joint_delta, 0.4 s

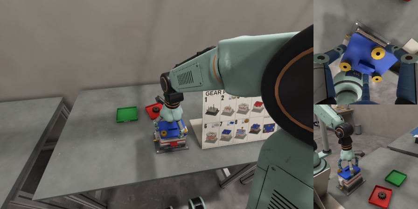R joints -6 4 114 -2 53 104, 377 35 124, -3 -1 -100, -12 -99 2, 103, tips 0 -59 147, 51 30 147, -52 30 147. Torso joints 187. Base. Camera 56 188 619, 69 -19 -70, -27 -96 0

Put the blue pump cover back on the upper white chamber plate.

R500496506499498500485t500506500i482494499m519494499
